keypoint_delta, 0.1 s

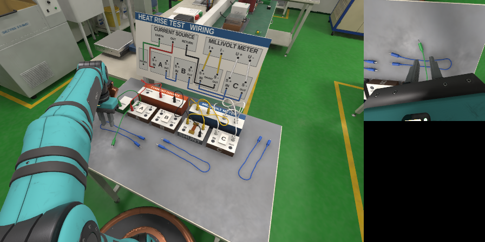R -307 577 475, -3 98 -18, -99 0 15, 26. Camera 1484, 1 76 65, 100 -2 0

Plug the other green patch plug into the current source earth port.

R505545508503492473502492464
